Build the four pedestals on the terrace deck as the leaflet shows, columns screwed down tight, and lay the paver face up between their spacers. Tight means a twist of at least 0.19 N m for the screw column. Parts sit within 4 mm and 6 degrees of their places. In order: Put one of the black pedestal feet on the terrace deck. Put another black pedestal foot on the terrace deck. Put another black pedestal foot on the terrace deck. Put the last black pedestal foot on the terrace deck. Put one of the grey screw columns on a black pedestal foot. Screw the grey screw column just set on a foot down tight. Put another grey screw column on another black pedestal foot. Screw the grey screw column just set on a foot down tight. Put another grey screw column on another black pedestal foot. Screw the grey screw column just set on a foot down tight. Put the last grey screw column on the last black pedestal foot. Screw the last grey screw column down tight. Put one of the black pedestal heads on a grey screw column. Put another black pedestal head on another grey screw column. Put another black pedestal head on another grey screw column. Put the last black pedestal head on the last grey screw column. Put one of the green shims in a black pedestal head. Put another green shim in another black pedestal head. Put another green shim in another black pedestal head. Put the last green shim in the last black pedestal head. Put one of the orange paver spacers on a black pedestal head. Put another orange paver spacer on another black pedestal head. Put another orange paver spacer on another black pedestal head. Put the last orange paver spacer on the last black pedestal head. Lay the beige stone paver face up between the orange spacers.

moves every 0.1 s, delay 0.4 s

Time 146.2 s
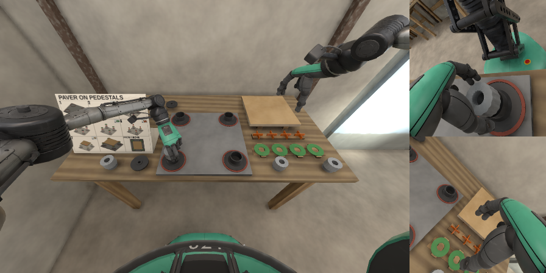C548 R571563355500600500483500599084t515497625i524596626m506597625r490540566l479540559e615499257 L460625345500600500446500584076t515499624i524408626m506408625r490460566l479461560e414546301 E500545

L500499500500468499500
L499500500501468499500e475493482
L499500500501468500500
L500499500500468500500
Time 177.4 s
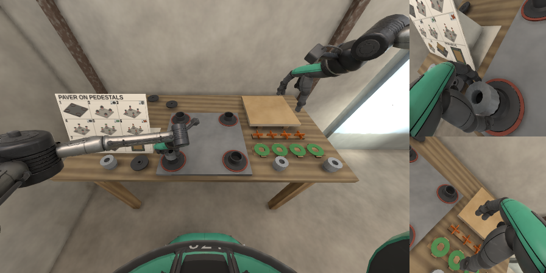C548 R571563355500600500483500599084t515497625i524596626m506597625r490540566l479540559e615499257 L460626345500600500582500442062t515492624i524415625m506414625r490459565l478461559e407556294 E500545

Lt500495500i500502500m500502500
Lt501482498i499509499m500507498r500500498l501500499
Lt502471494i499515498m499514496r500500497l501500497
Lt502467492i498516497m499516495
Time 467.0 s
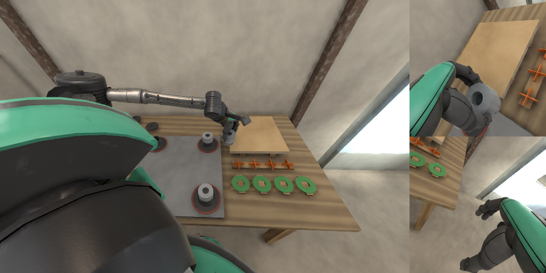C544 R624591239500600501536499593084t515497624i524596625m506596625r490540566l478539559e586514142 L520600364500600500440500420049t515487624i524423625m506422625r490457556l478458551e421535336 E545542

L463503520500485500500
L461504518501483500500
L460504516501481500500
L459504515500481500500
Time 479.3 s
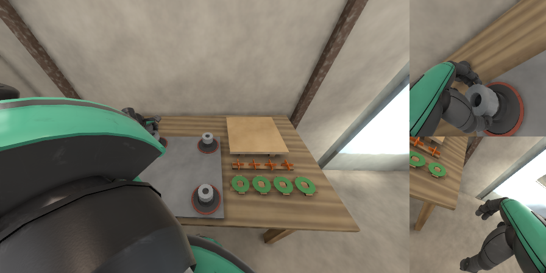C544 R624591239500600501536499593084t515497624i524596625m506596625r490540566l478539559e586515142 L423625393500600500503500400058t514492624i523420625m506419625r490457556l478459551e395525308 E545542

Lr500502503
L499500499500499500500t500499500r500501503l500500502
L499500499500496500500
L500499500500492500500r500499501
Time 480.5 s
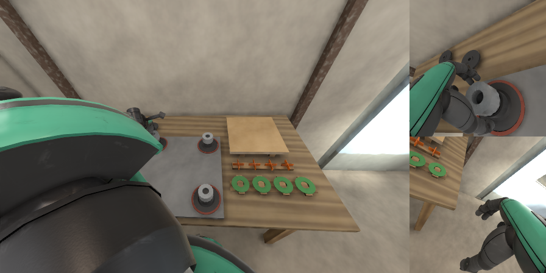C544 R624591239500600501536499593084t515497624i524596625m506596625r490540566l478539559e586515143 L423625393500600500533500406076t515499624i524408625m506408625r490460566l479461559e395527309 E545542

L501500500500470500500
L500500500500470500500
L499500500499469500500
L500501500499469500500
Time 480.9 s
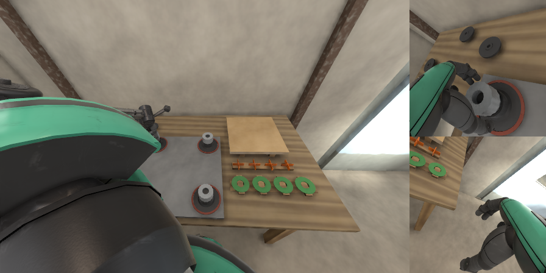C544 R624591239500600501536499593084t515497624i524596625m506596625r490540566l478539559e586515143 L422625393500600500571500430076t515499624i524408625m506408625r490460566l479461559e399530315 E545542

L500500500499470501500
L500499500499470501500
L500500500500469500500
L500500500500469500500
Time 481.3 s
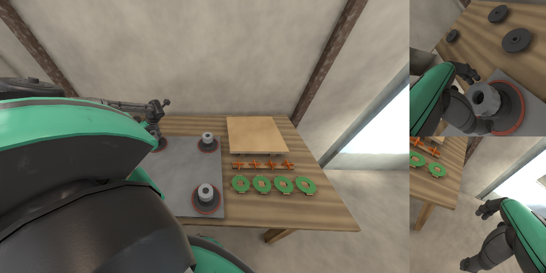C544 R624591239500600501536499593084t515497624i524596625m506596625r490540566l478539559e586514142 L422624392501600500595500468076t515499624i524408625m506408625r490460566l479461559e405533323 E545542

L500500500500470500500
L501499501500470500500
L501499501500470500500
L500500500499470500500
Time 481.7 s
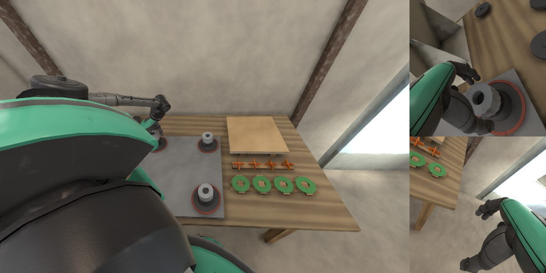C544 R624591239500600501536499593084t515497624i524596625m506596625r490540566l478539559e586514142 L422624392500600500599500514076t515499624i524408625m506408625r490460566l479461559e413535330 E545542

L500500500499473500500
L500500500500477500500
L500499500500483500500
L499500500500489500500
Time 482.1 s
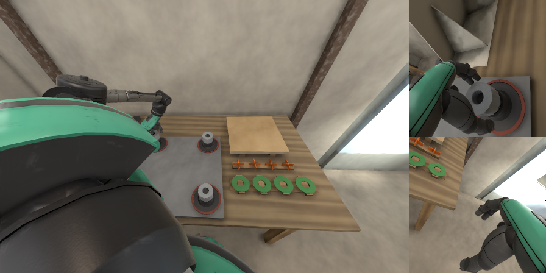C544 R624591239500600501536499593084t515497624i524596625m506596625r490540566l478539559e586514142 L422624393500600500583500556076t515499624i524408625m506408625r490460566l479461559e421537335 E545542

L499500500500495500500
hold
hold
Lt500496500i500505500m501503500
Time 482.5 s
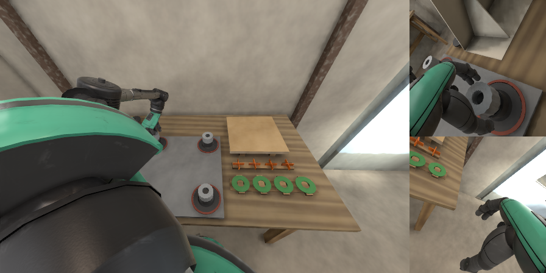C544 R624591239500600501536499593084t515497624i524596625m506596625r490540566l478539559e586514142 L422624393500600500559500581076t515499624i524408625m506408625r490460566l479461559e427540338 E545542

Lt500494500i500507500m501505500
Lt500494500i500507500m500505500
Lt500494500i500507500m500505500
Lt500494500i500506500m500505500
Lt500495500i500506500m500505500
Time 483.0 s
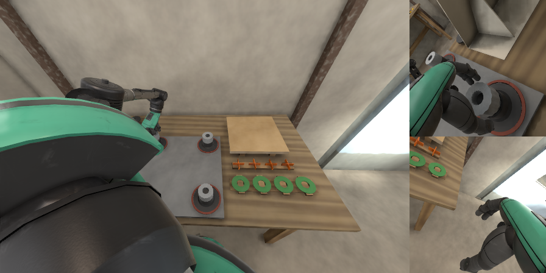C544 R624591239500600501536499593084t515497624i524596625m506596625r490540566l478539559e586514142 L422624393500600500555500583074t515498624i524409625m506408625r490460566l479461559e428541339 E545542

Lt500495500i500505500m500505500
Lt500501500i500500501m500505500
Lt500501500m500505500
Lm500501500
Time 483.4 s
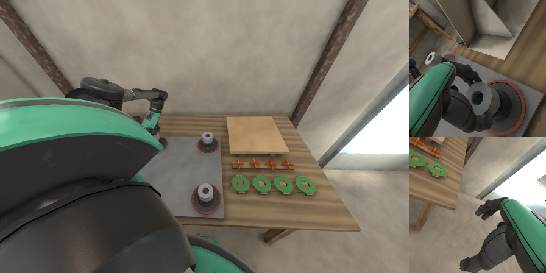C544 R624591239500600501536499593084t515497624i524596625m506596625r490540566l478539559e586514142 L422624393500600500555500583058t515490624i524418625m506415625r490460566l479461559e428541339 E545542

Lt501487499i499506499m500504499r500500499l500500499
Lt502474496i499513498m500510498r500500497l500500497
Lt503465493i499517497m499515496
Lm499515496r500500497l501499497
L500500499500502500500t503466492i498518497m499517496r500500497l501499498
L500501499500505500500l501499498
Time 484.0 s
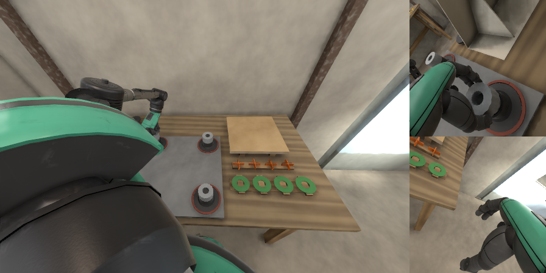C544 R624591239500600501536499593084t515497624i524596625m506596625r490540566l478539559e586514142 L422624393500600500555500583053t515489624i524420626m506420625r490460566l479461559e428541339 E545542

L500502499500510500500r500500497l500500498
L500502500500513500500
L500502500500516500500t501466492r500499497l500500498
L500503500500518500500
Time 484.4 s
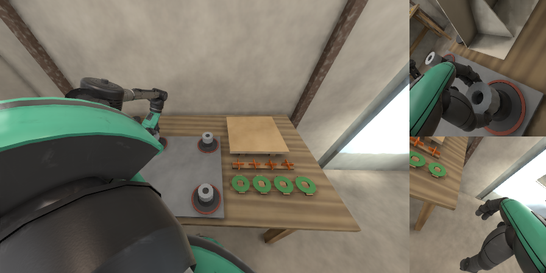C544 R624591239500600501536499593084t515497624i524596625m506596625r490540566l478539559e586514142 L422624393500600500556500583050t515486624i524421625m506421625r490460562l479460556e427541339 E545542

L500502500500519500500
L500502500500519500500t500466492m501516496r499499499l500499499
L500502500500519500500
L500502500500519500500
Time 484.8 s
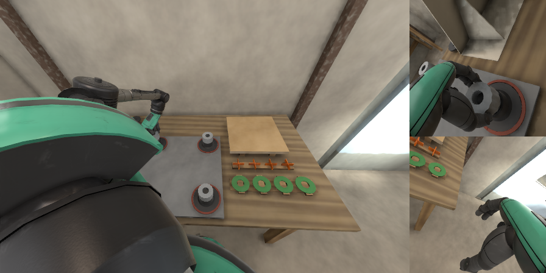C544 R624591239500600501536499593084t515497624i524596625m506596625r490540566l478539559e586514143 L422624393500600500570500572050t516486624i523421625m505422625r490460559l479460553e424539337 E545542

L500502500499519500500r500499499l500499499
L500502500499519500500
L500502500500519500500
L500503500500520500500
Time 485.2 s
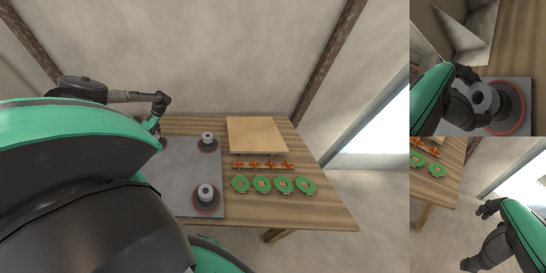C544 R624591239500600501536499593084t515497624i524596625m506596625r490540566l478539559e586514143 L422624393500600500587500550050t516487624i524421625m506422625r490459557l479459552e420537335 E545542

L500503500500520500500
L500503500500519500500
L500503500500519500500
L500502500500519500500
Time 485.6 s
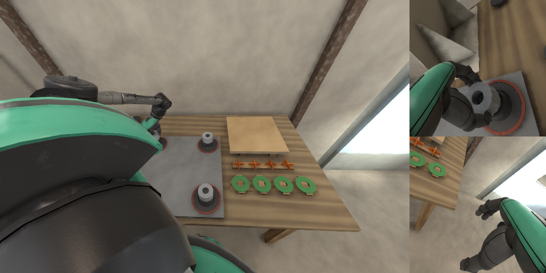C544 R624591239500600501536499593084t515497624i524596625m506596625r490540566l478539559e586514143 L422624393500600500597500524050t515486624i524421625m506422625r490458556l478458551e415536332 E545542

L500502500500519500500e489499489
L500503500500519500500
L500503500500520500500
L500503500500520500500
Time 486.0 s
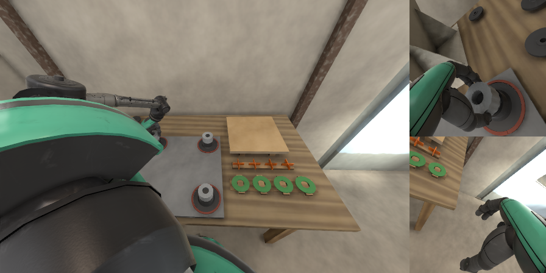C544 R624591239500600501536499593084t515497624i524596625m506596625r490540566l478539559e586514143 L422624393500600500600500496050t515486624i524421625m506422625r490458556l478458551e411534328 E545542

L500503500500519500500e490498488
L500503499499519500500
L500503500499519500500
L500503500500519500500
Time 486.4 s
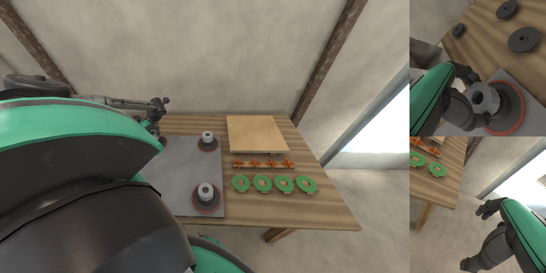C544 R624590239500600501536499593084t515497624i524596625m506596625r490540566l478539559e585513142 L422623393500600500595500469050t515486624i524421625m506421625r490458556l478458551e406531323 E545542

L500503500500519500500e491497488
L500503500500519500500
L500503500500519500500
L500503499500520500500
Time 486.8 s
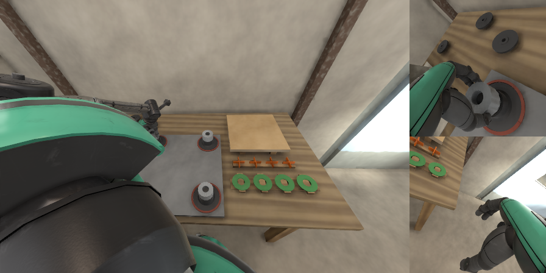C544 R623588238500600501536499593084t515497624i524596625m506596625r490540566l478539559e585512142 L422622392500600500583500444050t514486624i524421625m506421625r490458556l478458551e401529318 E545542

L500503499500520500500
L500503500500519500500
L500503500500519500500e494498491
L500503500500519499500
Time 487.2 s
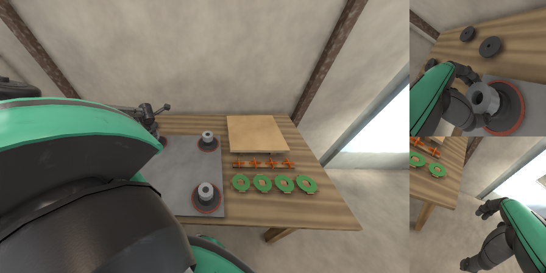C544 R624589239500600501536499593084t515497624i524596625m506596625r490540566l478539559e585513142 L422623393500600500565500424050t514486624i524421625m506421625r490458556l478458551e398528314 E545542

L500503500500519499500
L500503499500519500500
L500503500500517500500
L499503500500515500500
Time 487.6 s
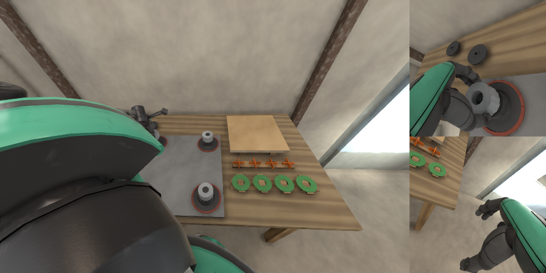C544 R624590239500600501536499593084t515497624i524596625m506596625r490540566l478539559e585514142 L422624393499600500541500409050t514486624i524421625m506421625r490458556l478458551e396527310 E545542

L499503499500512500500
L500503500500508500500
L500503500500504500500t504466491r500499499
hold
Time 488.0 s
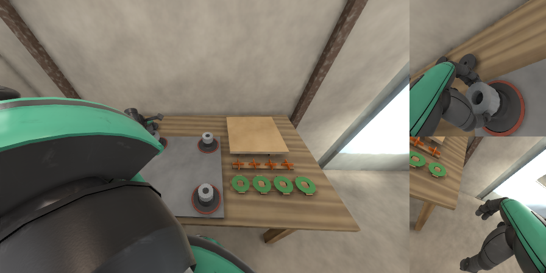C544 R624591239500600501536499593084t515497624i524596625m506596625r490540566l478539559e586514143 L422625393500600500516500401050t514486624i524421625m506421625r490458556l478458551e395526308 E545542

hold
L500502500499500500500t502482498i499509499m500509498
L500501499t499500500i500501500m500501500r500501500
L500501499t500501500i500499500m500499500
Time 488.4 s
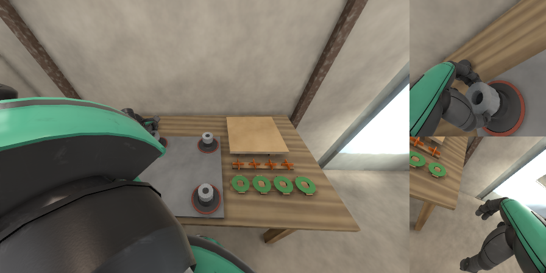C544 R624591239500600501536499593084t515497624i524596625m506596625r490540566l478539559e586514143 L422625393500600501503501400050t514486624i524421625m506421625r490458556l478458551e395524308 E545542

Lt500501500i500498500m500499500
L500500499t500501500i500498500m500498500
Lt500502500i500498500m500498500
L500499500t501507500i500492500m500492500r500502502l500502503
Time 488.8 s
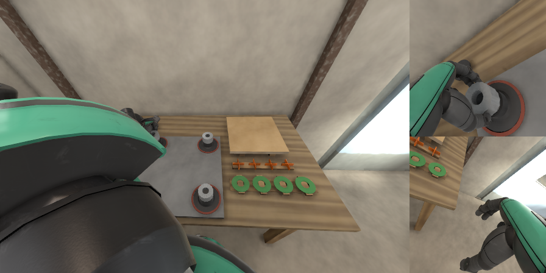C544 R624591239500600501536499593084t515497624i524596625m506596625r490540566l478539559e586514143 L422625393500600500503500400051t514487624i524421626m506421625r490457556l478458551e395524308 E545542

Lt501511500i500488500m500487500r500501506l500501503
Lt501508500i500492500m500491500r500501505l501502506
Ll500501504
Lr500499504l500500503
Ll500500502
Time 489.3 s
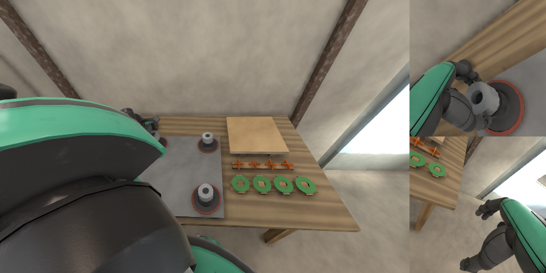C544 R624591239500600501536499593084t515497624i524596625m506596625r490540566l478539559e586514142 L423625392500600500503500400060t514491624i524416626m506416625r490459556l478458551e395524307 E545542

hold
L500499500500496500500r500500502
L500499500500492500500l500500501
L500499500500485500500r500501501
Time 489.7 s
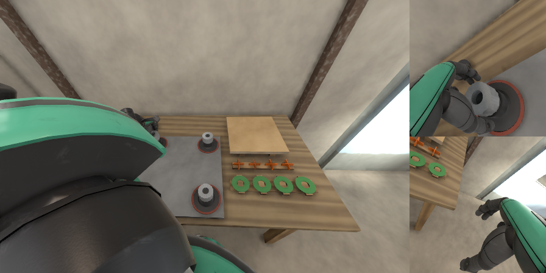C544 R624591239500600501536499593084t515497624i524596625m506596625r490540566l478539559e586514142 L423625393500600500503500400076t515499624i524408626m506407625r490459562l478460557e395524307 E545542

L500500500500479500500
L501500500500475500500l501501501
L500500500500471500500
L500500500500470500500e507511513
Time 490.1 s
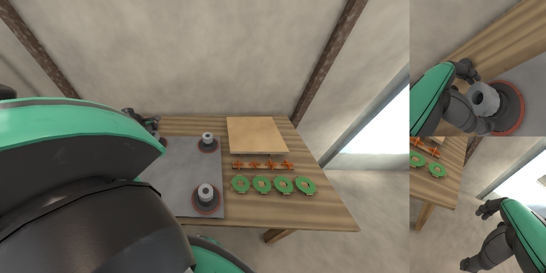C544 R624591239500600501536499593084t515497624i524596625m506596625r490540566l478539559e586514142 L422625393500600500509500400076t515499624i524408626m506407625r490459565l478460559e395524307 E545542

L500501500500470501500
L500500500499469501500
L500500500499469500500
L500500500500469500500
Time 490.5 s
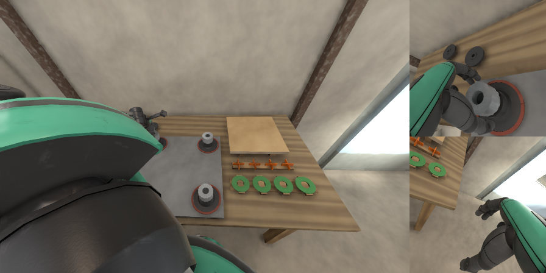C544 R624591239500600501536499593084t515497624i524596625m506596625r490540566l478539559e586514142 L422624393501600500544500410076t515499624i524408626m506407625r490460566l479461560e396527310 E545542

L500500500500470501500
L501500500499470500500
L501500500499469500500
L501500500500469500500
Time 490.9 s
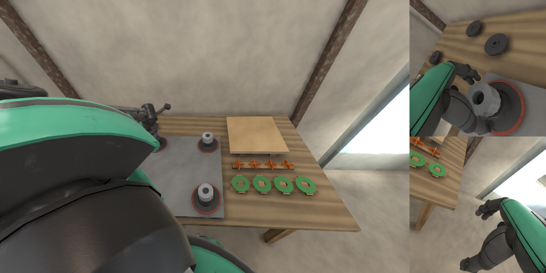C544 R624591239500600501536499593084t515497624i524596625m506596625r490540566l478539559e586514142 L422624392501600500579500438076t515499624i524408626m506407625r490460566l479461560e400531317 E545542

L500500500500470500500
L499500500499470500500
L500500501499470500500
L500500501500470500500
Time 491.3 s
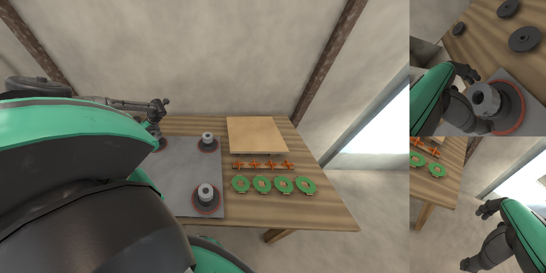C544 R624591239500600501536499593084t515497624i524596625m506596625r490540566l478539559e586514142 L422624392500600500598500479076t515499624i524408626m506407625r490460566l479461560e407533325 E545542

L500500500500470500500
L500500500499469500500
L501500500499470500500
L501499500500473500500
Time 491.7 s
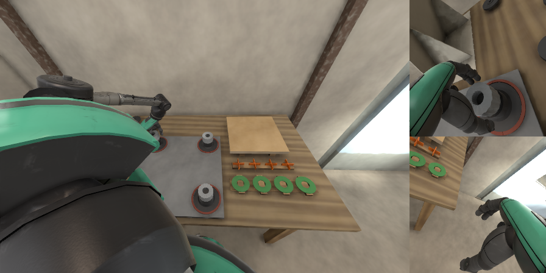C544 R624591239500600501536499593084t515497624i524596625m506596625r490540566l478539559e586514142 L422625392500600500597500524076t515499624i524408626m506407625r490460566l479461560e415535331 E545542

L500499500500477500500
L499500500500483500500
L500500500500489500500
L500499500500495500500
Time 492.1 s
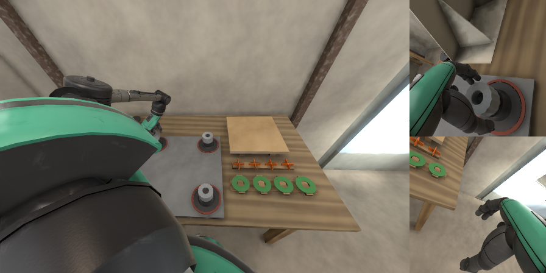C544 R624591239500600501536499593084t515497624i524596625m506596625r490540566l478539559e586514142 L422625392500600500576500565076t515499624i524408626m506407625r490460566l479461560e423538336 E545542

hold
L500500500500500500500
hold
Lt500497500i500502500m500503500
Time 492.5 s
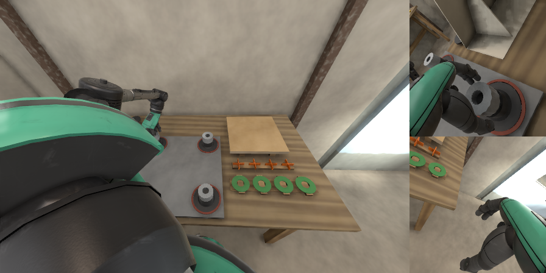C544 R624591239500600501536499593084t515497624i524596625m506596625r490540566l478539559e586514142 L422625392500600500556500583076t515499624i524408626m506407625r490460566l479461560e427541339 E545542

Lt500495500i500504500m500505500
Lt500495500m500505500
Lt500495500i500504500m500505500
Lt500495500i500504500m500505500
Lt500495500i500504500m500505500
Lt500496500i500504500m500505500
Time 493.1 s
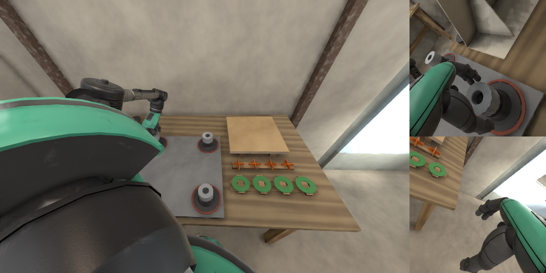C544 R624591239500600501536499593084t515497624i524596625m506596625r490540566l478539559e586514142 L422625393500600500555500583072t515497624i524410626m506410625r490460566l479461560e428541339 E545542

Lt500496500i500504500m500505500
Lt500496500i500504500m500505500
Lt500496500i500505500m500501500
Lt500501500i500505500
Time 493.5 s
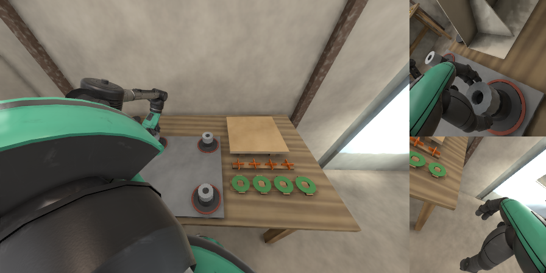C544 R624591239500600501536499593084t515497624i524596625m506596625r490540566l478539559e586514142 L422625393500600500555500583060t515491624i524415626m506416625r490460566l479461560e428541339 E545542

Lt500495500i500502500m500503499
Lt501482498i499507499m500510498r500500498l500500498
Lt502469494i498513498m500515496r500500497
Lt503466492i498516497m500516496l501500497
Lt503466491i498517497m500518495r500500497
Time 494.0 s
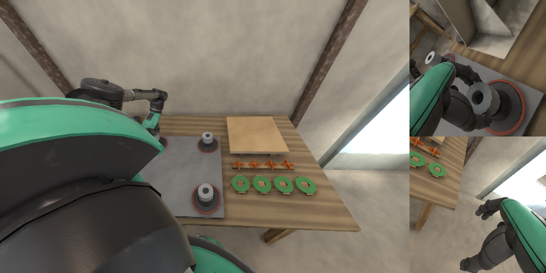C544 R624591239500600501536499593084t515497624i524596625m506596625r490540566l478539559e586514142 L422625392500600500555500583054t515488624i524420626m506419626r490460566l479461560e428541339 E545542

L500500499500502500500i498518497r500500497l501499497
L500502499500506500500r500500497
L499502500500510500500r500500497l500500498e497495499
L499503500500513500500r500500497l500500498
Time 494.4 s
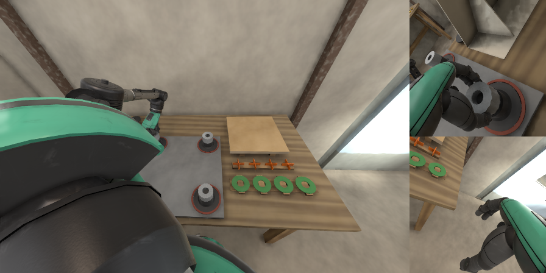C544 R624591239500600501536499593084t515497624i524596625m506596625r490540566l478539559e586514142 L422625393500600500555500583050t515486624i524421626m506421625r490460563l479461558e428541339 E545542

L500503500500516500500
L500502500500518500500t501466492r499499498l500499498
L500502500500519500500
L500502500500519500500
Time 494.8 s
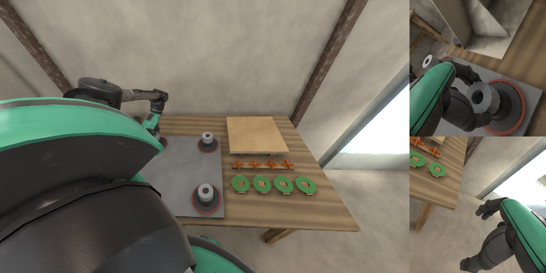C544 R624591239500600501536499593084t515497624i524596625m506596625r490540566l478539559e586514143 L422625393500600500562500579050t516486624i524421625m506421625r491460560l479460555e427540339 E545542

L500502500500519500500r500499499l500499499
L500502500500519500500
L500502501500519500500
L500502501500519500500t501466491i498517497r500498499
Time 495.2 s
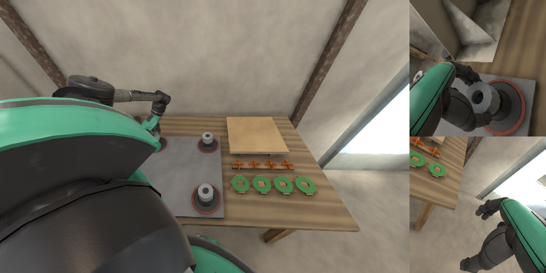C544 R624591239500600501536499593084t515497624i524596625m506596625r490540566l478539559e586514143 L422625393500600500579500561050t516486624i524421625m506421625r490459557l479460552e423538336 E545542

L500502500500519500500
L500502500500519500500
L500502500500520500500
L500502501500520500500
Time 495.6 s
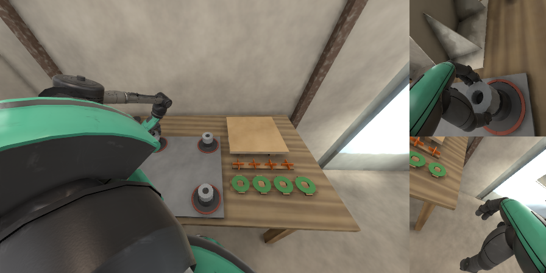C544 R624591239500600501536499593084t515497624i524596625m506596625r490540566l478539559e586514143 L422625393500600500593500537050t515486624i524421625m506421625r490458557l478459551e418536334 E545542

L500502500500519500500
L500502500500519500500
L500502500500519500500e488500489
L500502500500519500500
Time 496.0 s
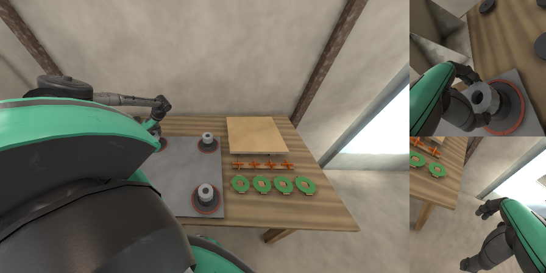C544 R624591239500600501536499593084t515497624i524596625m506596625r490540566l478539559e586514143 L422625393500600500599500510050t515486624i524421625m506421625r490457556l478459551e413535330 E545542

L500502500500519500500
L500502500499519500500
L500502499500520500500
L500502499500520500500e489498487
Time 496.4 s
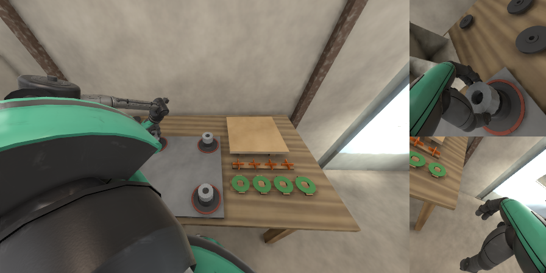C544 R624591239500600501536499593084t515497624i524596625m506596625r490540566l478539559e586514142 L422625393500600500598500483049t514486624i524421625m506421625r490457556l478459551e408533326 E545542

L500502500500519500500
L500502500500519500500
L500502500500519499500t504466492m500517496
L500502500500519499500
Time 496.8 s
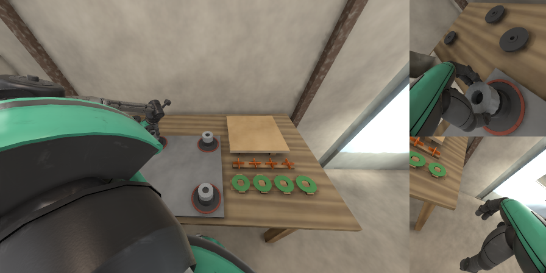C544 R624590239500600501536499593084t515497624i524596625m506596625r490540566l478539559e585513142 L422624392500600500590500456049t514486624i524421625m506421625r490457556l478459551e404531321 E545542

L500502500500519500500
L500502500500519500500e492498489
L500502500500520500500
L500503500500520500500
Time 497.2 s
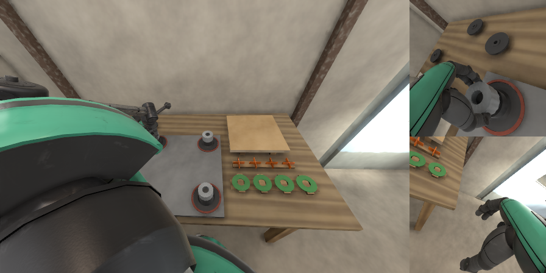C544 R623589239500600501536499593084t515497624i524596625m506596625r490540566l478539559e585513142 L422623392500600500575500433049t514486624i524421625m506421625r490457556l478459551e400529316 E545542

L500503499500519500500
L501502499500519500500
L501502500500519500500
L500502500500519500500
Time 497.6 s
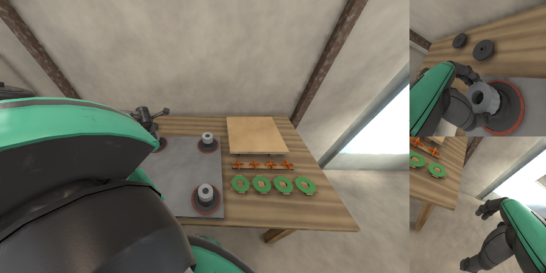C544 R624591239500600501536499593084t515497624i524596625m506596625r490540566l478539559e586515143 L422626393500600500553500415049t515486624i524421625m506421625r490457556l478459551e397530312 E545542

L500502500500517499500
L500502500500515499500
L500503500500512500500
L501503500500508500500
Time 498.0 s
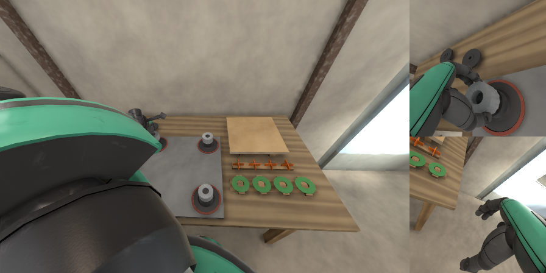C544 R624592239500600501536499593084t515497624i524596625m506596625r490540566l478539559e586515143 L422626393499600500528500404049t515485624i524421625m506421625r490457556l478459551e395528309 E545542

L501502500500504500500
hold
hold
Lt502474495i498513498m500513497
